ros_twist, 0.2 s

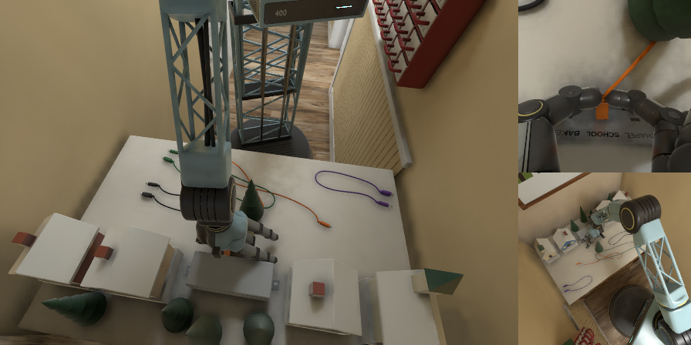R 721 -337 18, 1 4 -100, 34 94 4, 3, tips 0 -15 158, 30 119 162, 0 11 159, -30 119 162. Base. Camera 923 -321 676, -52 15 -84, 24 97 2

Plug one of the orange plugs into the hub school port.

twist: {linear: {x: 0.007, y: -0.002, z: 0.002}, angular: {x: 0.00, y: 0.00, z: 0.00}}
gripper: {position: 0.002}
thumb: {thumb_x: 0.000, thumb_y: 0.000, thumb_z: 0.000}
index: {index_x: 0.000, index_y: 0.006, index_z: -0.004}
middle: {middle_x: 0.000, middle_y: 0.000, middle_z: 0.000}
ring: {ring_x: 0.000, ring_y: 0.005, ring_z: -0.007}
cmd_vel: {linear: {x: 0.000, y: 0.000}, angular: {z: 0.00}}
